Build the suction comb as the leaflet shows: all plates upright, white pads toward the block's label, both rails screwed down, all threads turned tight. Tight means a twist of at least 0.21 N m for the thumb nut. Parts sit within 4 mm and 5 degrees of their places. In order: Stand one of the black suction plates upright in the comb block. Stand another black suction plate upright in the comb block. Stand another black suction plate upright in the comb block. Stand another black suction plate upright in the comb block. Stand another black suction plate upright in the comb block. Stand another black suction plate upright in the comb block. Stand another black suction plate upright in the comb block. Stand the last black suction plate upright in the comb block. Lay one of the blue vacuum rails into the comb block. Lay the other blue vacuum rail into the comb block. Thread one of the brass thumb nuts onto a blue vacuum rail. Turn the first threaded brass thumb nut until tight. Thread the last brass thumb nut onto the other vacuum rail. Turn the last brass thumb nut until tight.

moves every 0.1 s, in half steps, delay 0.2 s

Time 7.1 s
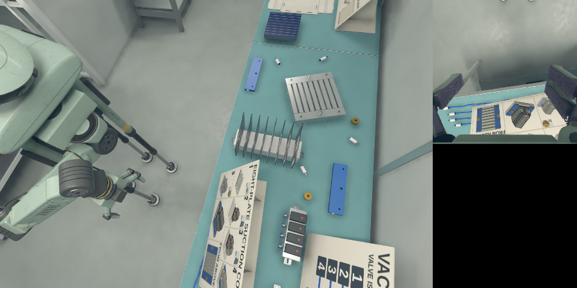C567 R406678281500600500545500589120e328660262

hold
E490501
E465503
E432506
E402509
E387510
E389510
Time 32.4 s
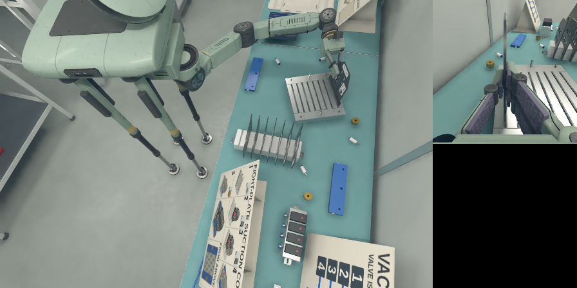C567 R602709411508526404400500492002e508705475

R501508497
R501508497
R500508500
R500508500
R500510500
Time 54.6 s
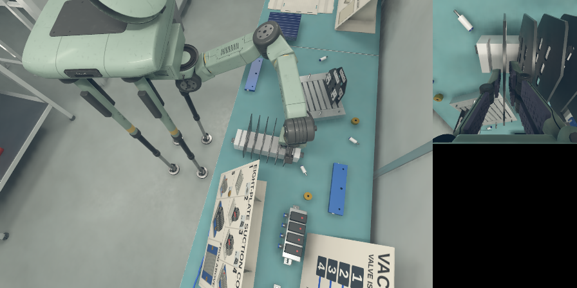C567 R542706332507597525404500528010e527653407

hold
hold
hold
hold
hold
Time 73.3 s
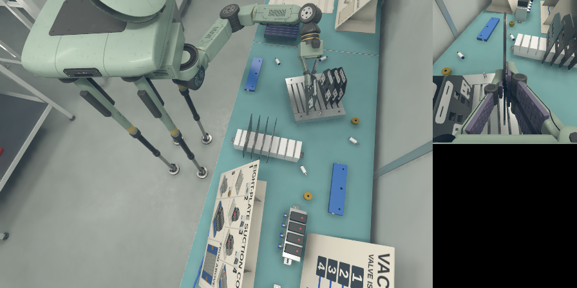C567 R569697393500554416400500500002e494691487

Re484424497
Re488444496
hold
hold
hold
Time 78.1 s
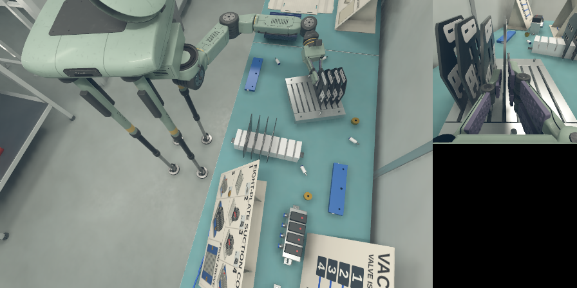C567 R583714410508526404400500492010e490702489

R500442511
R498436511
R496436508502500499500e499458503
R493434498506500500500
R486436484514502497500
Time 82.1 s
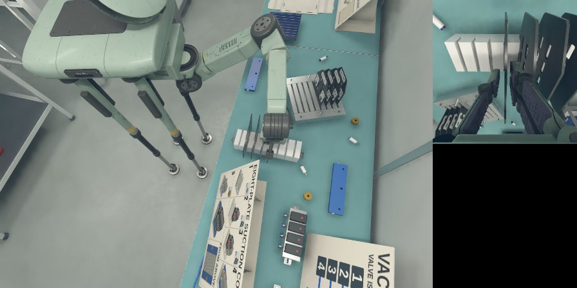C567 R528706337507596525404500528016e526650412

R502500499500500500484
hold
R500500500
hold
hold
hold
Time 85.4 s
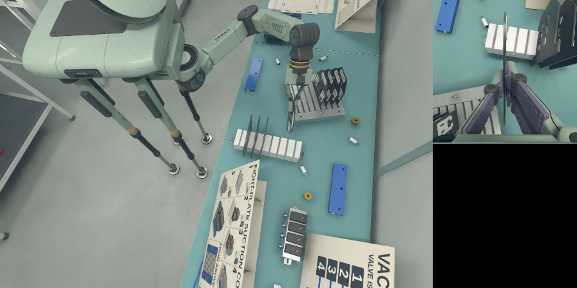C567 R549695367494585447401500511002e513684470

R530510538466494501500
R519506523479496501500
R507502508
hold
hold
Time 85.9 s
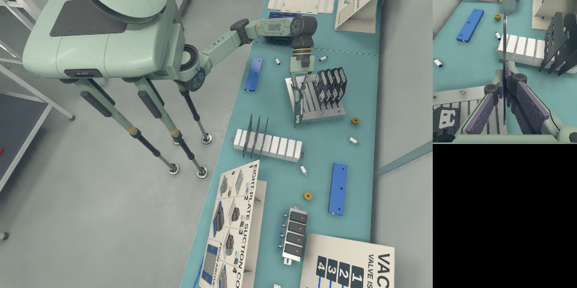C567 R556697377496565424400500505002e505705478

hold
Re491476512
Re481444524
Re474426528
Re474424524
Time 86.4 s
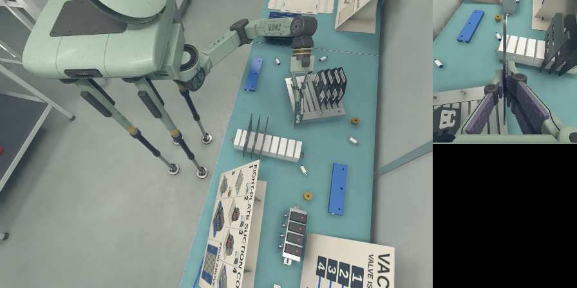C567 R556697376496565424400500506002e504703479

Re473420520
Re475422513
Re475420507
Re475424502
Re478428497
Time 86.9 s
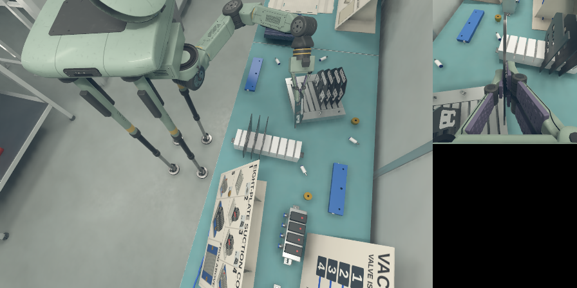C567 R556697376496565425400500506002e497682484

Re486452496
hold
hold
hold
R515506520484496502500
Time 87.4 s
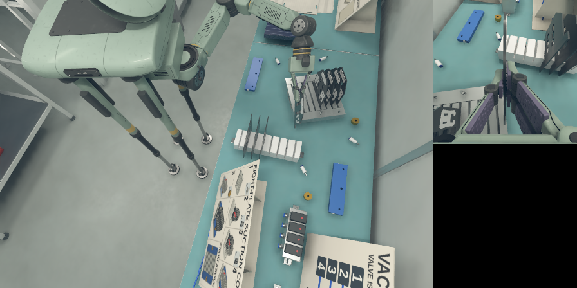C567 R556697377496565424400500505002e493668484

R532514542469494502500
R541520558463492502500
R542522559465492502500
R542522559468492500500
R543524563472492499500e482576508
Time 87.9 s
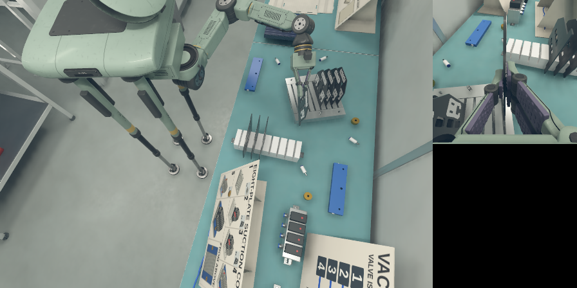C567 R561699384499551414400500502002e490683489

R544526565478492499500
R541526562483492500500
R533520552489494500500
R528516545494496500500
R522512533497496499500
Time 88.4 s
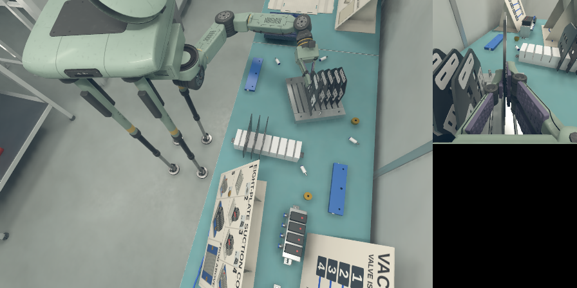C567 R571705399505531405400500495002e486703491

R516510522
R508506512500498500500
hold
hold
hold
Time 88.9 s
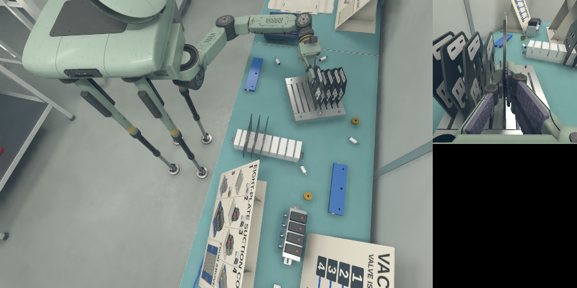C567 R578709409508526404400500492002e486707490

R498502501
R501506502
R501508502
R500510500
R500510500
R500510500
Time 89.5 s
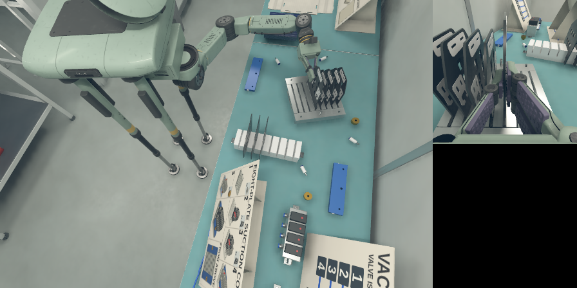C567 R578710409508526404400500491002e486707490

R500510500
R500512500
R500512500
R498510501
R498510501
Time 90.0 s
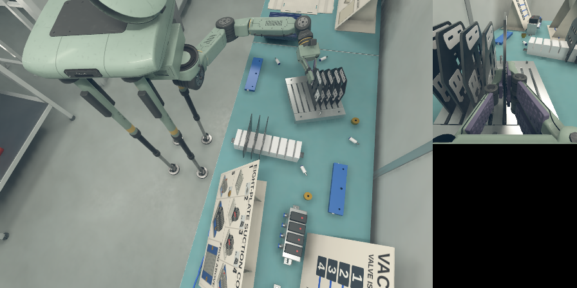C567 R578713409508526404400500491002e486709490

R500510500
R500508500
R501506502
R501504502
R500504500
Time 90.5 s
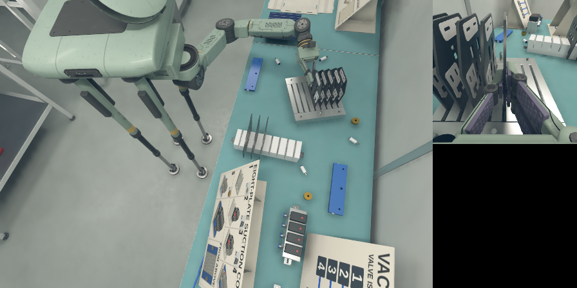C567 R578716409508526404400500491002e485710490

R500504500
hold
hold
R500504500500500500514
R500504500500500500504
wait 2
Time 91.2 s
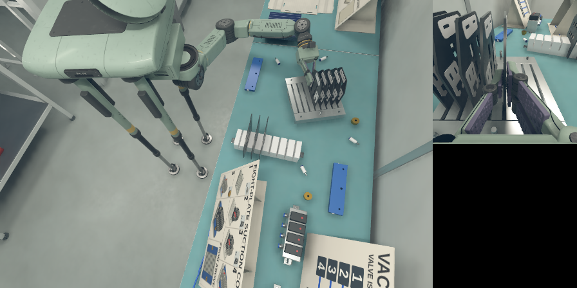C567 R578716409508527404400500491005e485710490

hold
hold
R501492502
R501480504
R500470506
R500462506e501472504
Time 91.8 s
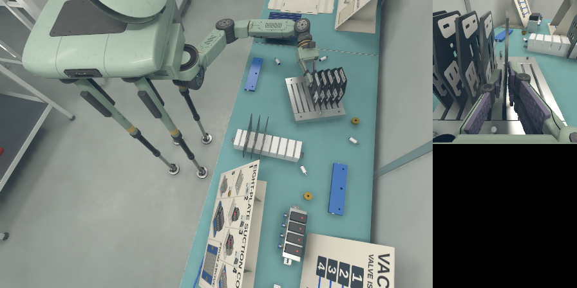C567 R578716410508526404400500491010e485711490

R499450509
R498440511
R498438511
R499434509
R494436496506502500500
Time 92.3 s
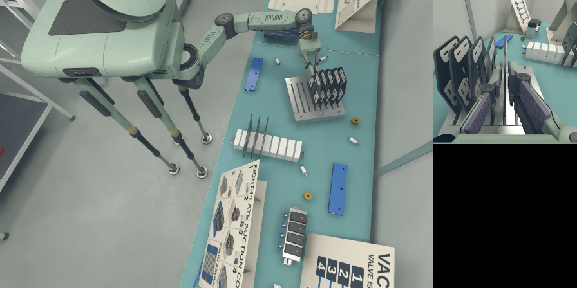C567 R577705412508527404400500491010e486704491

R485438482513502500500
R476448462523504498500e504422501
R468462445530506496506
R462476435537508496500
R459484432537508496500
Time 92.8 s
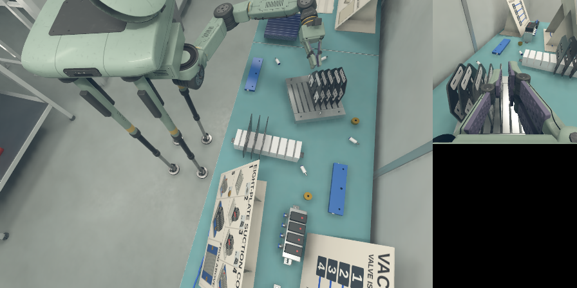C567 R575688409507535407400501493010e487690491

R458492434537506496500
R454498436537506496500e503408471
R454504440537506496500
R452506441537508496500e510430463
R450506443535508496500e525454464
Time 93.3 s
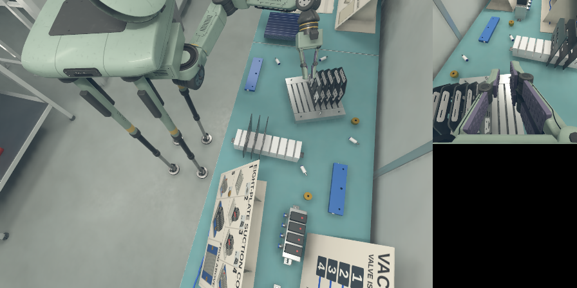C567 R565684393504562421400506500016e488666486

R449508439537508498500e537468460
R450506441537506498500e545472453
R450506443537506496500e547476446
R450506441537508496500e552476437
R449508439537508496500e559478426
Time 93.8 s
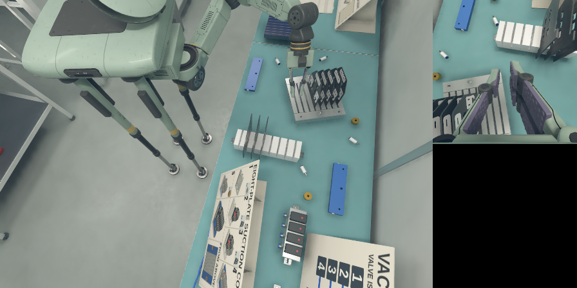C567 R551686375501586449401507510016e495653476

R449508439537506496500e560482418
R450508443537506496500e559486409
R450506443537508496500e557490397
R452506441535508498500e556492387
R449508439535506498500e551498378
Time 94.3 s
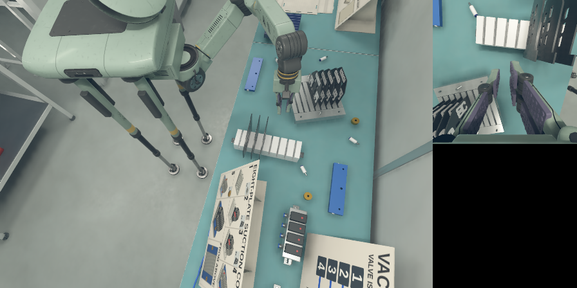C567 R539688361503598478402507517016e511648455

R449508439537506496500e546504370
R451510445537506496500e532506372
R454514448532506495500
R470524464520504497500
R484532484510502499500
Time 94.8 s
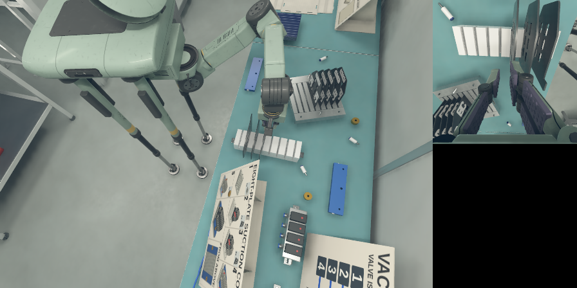C567 R524690344505599515403501526016e523647423

R496536499
R498534501
R498532501
R499530503
R501526502
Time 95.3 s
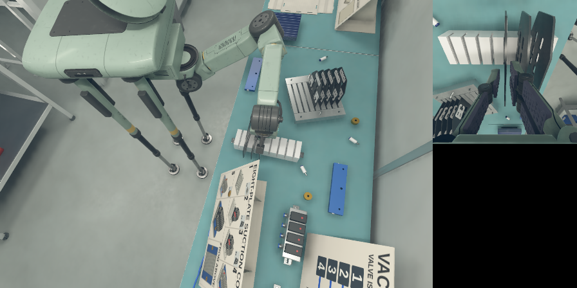C567 R520698339507597525404500527016e525648413

R501524502
R500518500
R502512499
R502506499
R500502500
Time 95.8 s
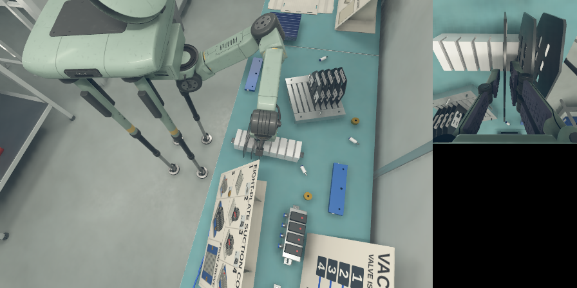C567 R520705339507597525404500527016e526651414

hold
hold
R498500501
R498500501500500500484
hold
hold
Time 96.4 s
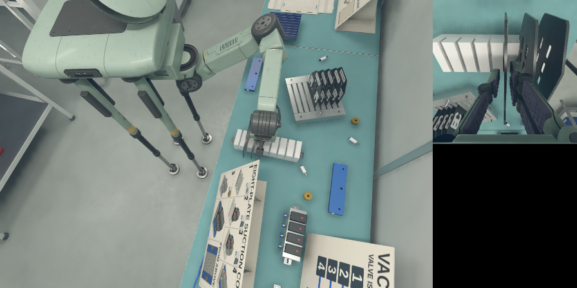C567 R520706339507597525404500527016e526651414

hold
hold
hold
hold
hold
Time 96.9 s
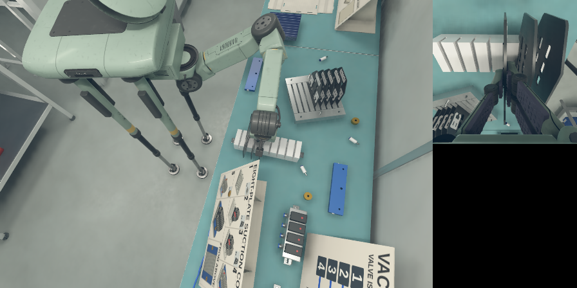C567 R520706339507597525404500527003e526651414

R500494500
R500488500
R500480500
R500474500
R500468500
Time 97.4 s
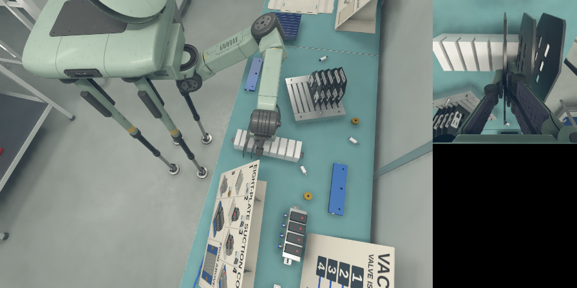C567 R520704339507597525404500528002e526651414

R500462500
R504462505498500501500
R512468517492498503500
R526482538481496507500
R537494553471494508500
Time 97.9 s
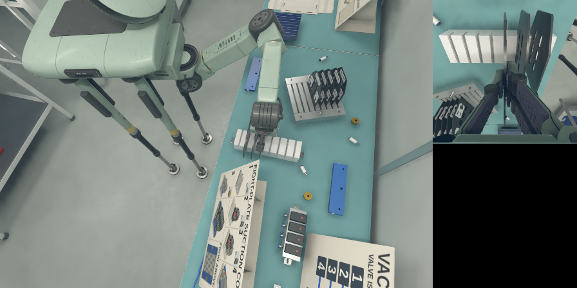C567 R520695340507597523404500527002e524647414

R542496559467492509500
R541496556467494509500
R539498550467494509500
R534500543467492507500
R534502541465492508500
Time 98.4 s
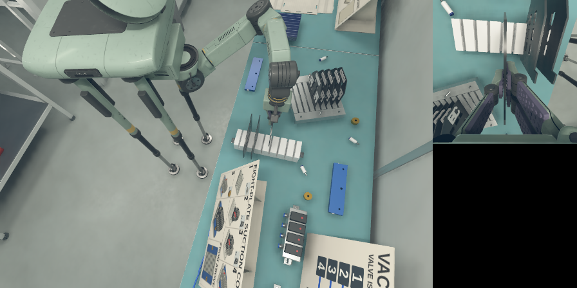C567 R530693354499600496402500522002e523656440

R532500542465494508500
R532502542465494508500
R531502540466492506500
R530502538466492506500
R530502538463492504500
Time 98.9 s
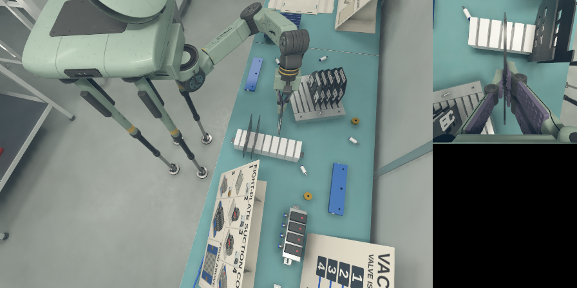C567 R538693365494593464401499516002e518675462

R532504536465494504500
R533506535465494504500
R532508536465492504500
R532510537463492504500
R533512539463492504500
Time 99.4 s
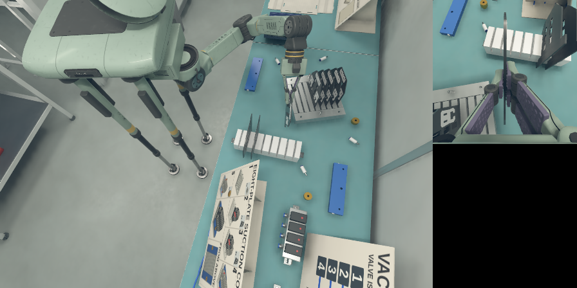C567 R547694375494576435400500509002e509697475

R532512537467492503500
R522508526479494501500
hold
hold
hold
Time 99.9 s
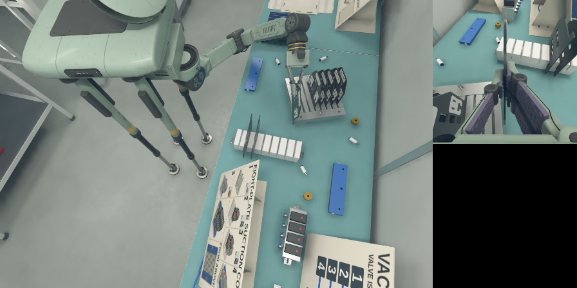C567 R554697384497556417400499503002e499717479

hold
Re491476516
Re478444533
Re470424542
Re471420538
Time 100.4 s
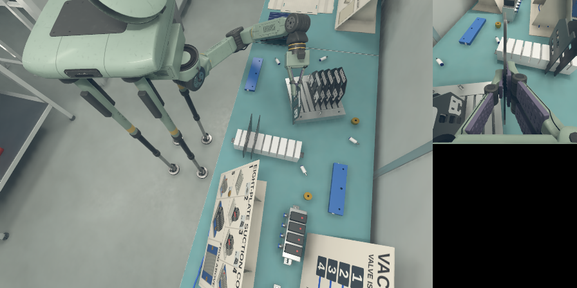C567 R554697383497557418400499503002e499715480

Re471418531
Re472416523
Re472414518
Re476416510
Re477418506
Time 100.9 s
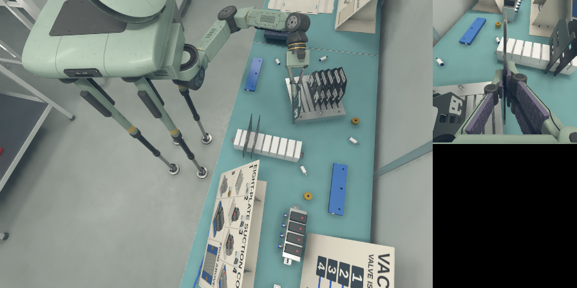C567 R554697383497557418400499503002e491694489

Re478416499
Re479418495
Re482430491
hold
Re497486497
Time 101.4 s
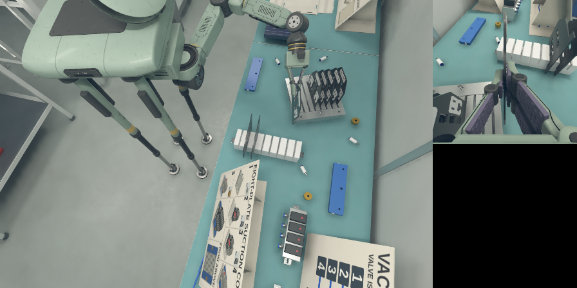C567 R554697383497557418400499503002e485672490

hold
hold
hold
R518508521485498499500
R535518545470494500500
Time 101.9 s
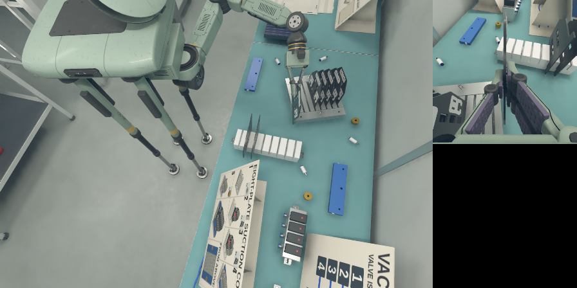C567 R554697383497557418400499503002e484667489

R545526561465490502500
R545530563468490500500
R541530558475492500500e489576510
R541530556481492500500
R535528551487494500500
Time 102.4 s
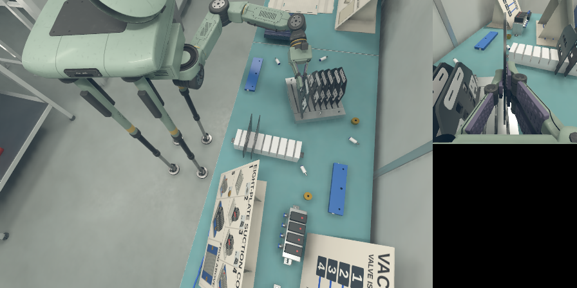C567 R563703396503535406400500497002e481687494

R529524541493494498500
R521518531497496499500
R516514522
hold
hold
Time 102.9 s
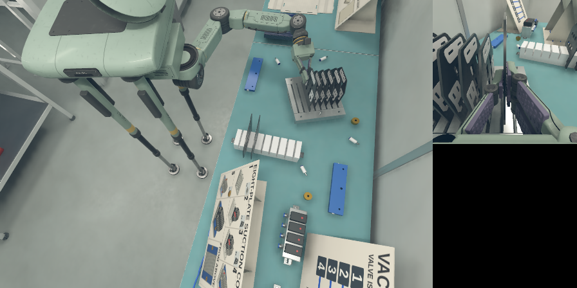C567 R571709408508526404400500492002e480698494

R500500500
R501500502498498501500
hold
hold
R498502501
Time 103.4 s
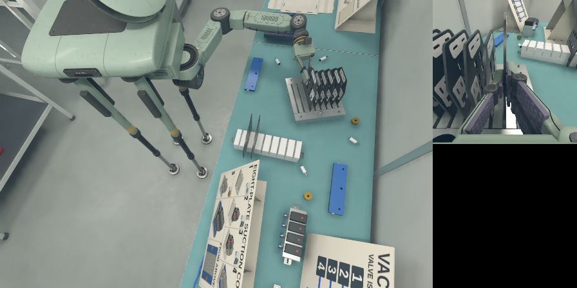C567 R572710409508526404400499491002e481699494

R499504504499500498500
R499506504
R501506502
R500506500
R500506500
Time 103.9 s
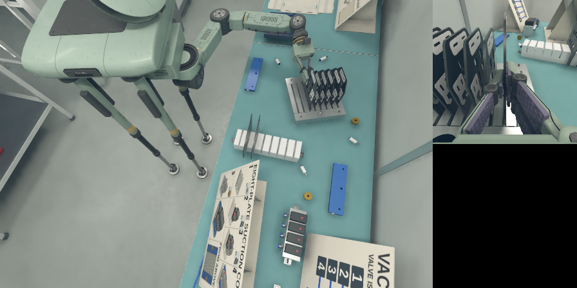C567 R572711409509526404400500491002e480700494

R500508500
R500510500
R500512500
R500512500
R501510502
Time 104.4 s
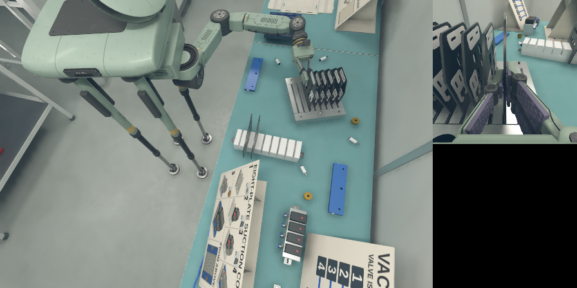C567 R572713409508526404400500491002e480701494

R501508502
R500508500
R500508500
R500506500
hold
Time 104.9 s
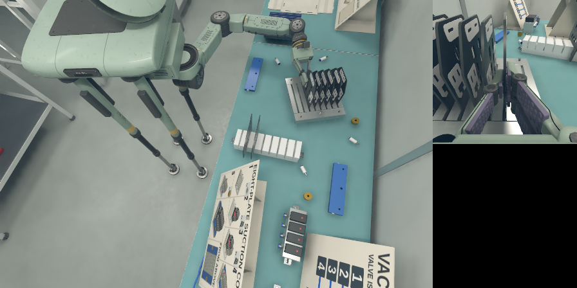C567 R572716409508526404400500491002e480703494

hold
R499502498500500500514
R499502498500500500504
hold
hold
hold
